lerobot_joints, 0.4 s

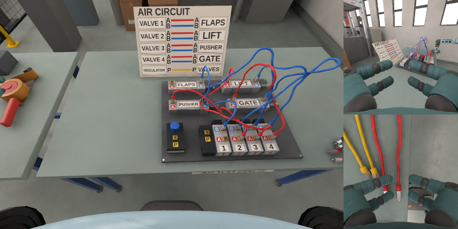R joints -35 64 33 82 65 -80 158, 298 -642 838, 0 -9 -100, -100 -3 0, 26, tips 18 -21 109, 19 21 109, -19 21 109, -19 -21 109. L joints -12 50 41 88 137 -89 18, 415 424 1123, 49 -87 0, -87 -49 1, 26, tips 19 21 109, 19 -21 109, -19 -21 109, -19 21 109. Torso joints 723. Base. Head 0 57. Camera 121 0 1410, 54 0 -84, 0 -100 0
{"right_j1.pos": -35.2, "right_j2.pos": 63.6, "right_j3.pos": 32.9, "right_j4.pos": 82.2, "right_j5.pos": 64.7, "right_j6.pos": -80.2, "right_j7.pos": 157.5, "right_grip.pos": 23, "right_thumb_x.pos": 18.5, "right_thumb_y.pos": -21.2, "right_thumb_z.pos": 109.1, "right_index_x.pos": 18.6, "right_index_y.pos": 21.2, "right_index_z.pos": 109.0, "right_middle_x.pos": -18.6, "right_middle_y.pos": 21.3, "right_middle_z.pos": 109.0, "right_ring_x.pos": -18.6, "right_ring_y.pos": -21.3, "right_ring_z.pos": 108.9, "left_j1.pos": -11.8, "left_j2.pos": 49.7, "left_j3.pos": 41.0, "left_j4.pos": 87.7, "left_j5.pos": 137.0, "left_j6.pos": -89.3, "left_j7.pos": 18.4, "left_grip.pos": 23, "left_thumb_x.pos": 18.6, "left_thumb_y.pos": 20.8, "left_thumb_z.pos": 108.7, "left_index_x.pos": 18.6, "left_index_y.pos": -21.4, "left_index_z.pos": 109.0, "left_middle_x.pos": -18.6, "left_middle_y.pos": -21.2, "left_middle_z.pos": 108.8, "left_ring_x.pos": -18.6, "left_ring_y.pos": 21.4, "left_ring_z.pos": 108.8, "t1.pos": 723.4, "forward.pos": 0.0, "left.pos": 0.0, "turn_left.pos": 0.0, "pan.pos": 0.0, "tilt.pos": 57.1}

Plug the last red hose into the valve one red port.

{"right_j1.pos": -32.0, "right_j2.pos": 63.7, "right_j3.pos": 27.6, "right_j4.pos": 79.3, "right_j5.pos": 64.6, "right_j6.pos": -77.1, "right_j7.pos": 157.1, "right_grip.pos": 23, "right_thumb_x.pos": 18.5, "right_thumb_y.pos": -21.2, "right_thumb_z.pos": 109.2, "right_index_x.pos": 18.6, "right_index_y.pos": 21.6, "right_index_z.pos": 108.8, "right_middle_x.pos": -18.6, "right_middle_y.pos": 22.0, "right_middle_z.pos": 109.2, "right_ring_x.pos": -18.6, "right_ring_y.pos": -21.2, "right_ring_z.pos": 108.8, "left_j1.pos": -11.8, "left_j2.pos": 49.7, "left_j3.pos": 41.0, "left_j4.pos": 87.7, "left_j5.pos": 137.0, "left_j6.pos": -89.3, "left_j7.pos": 18.3, "left_grip.pos": 24, "left_thumb_x.pos": 18.6, "left_thumb_y.pos": 20.4, "left_thumb_z.pos": 108.6, "left_index_x.pos": 18.6, "left_index_y.pos": -21.8, "left_index_z.pos": 108.7, "left_middle_x.pos": -18.6, "left_middle_y.pos": -21.9, "left_middle_z.pos": 108.6, "left_ring_x.pos": -18.6, "left_ring_y.pos": 21.9, "left_ring_z.pos": 108.8, "t1.pos": 723.4, "forward.pos": 0.1, "left.pos": -0.2, "turn_left.pos": 0.0, "pan.pos": -0.1, "tilt.pos": 57.0}
